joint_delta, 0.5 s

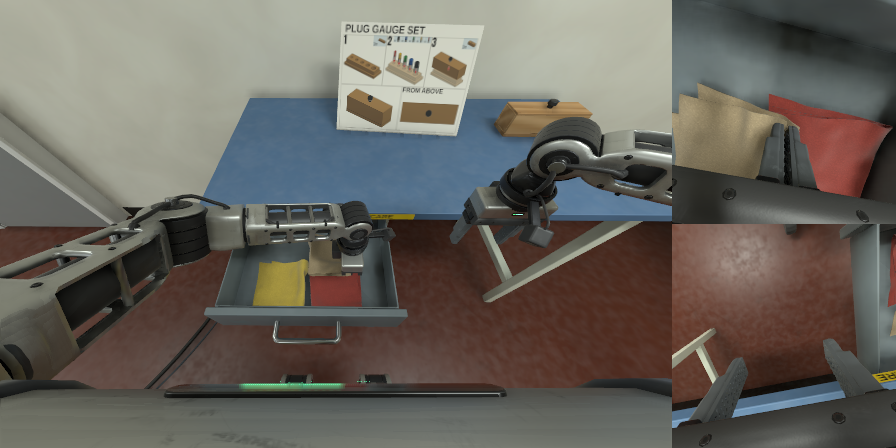R joints 83 71 -96 123 -99 81 -127, 354 -287 937, 1 -1 -100, 1 100 -1, 80. L joints 56 6 -94 80 58 -78 -12, 369 -37 764, 0 0 -100, -100 1 0, 3. Torso joints 457. Base. Head 0 54. Camera 113 0 1320, 58 0 -81, 0 -100 0

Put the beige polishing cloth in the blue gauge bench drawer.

R500500500499500500499500 L493494497487495508496503 E499500
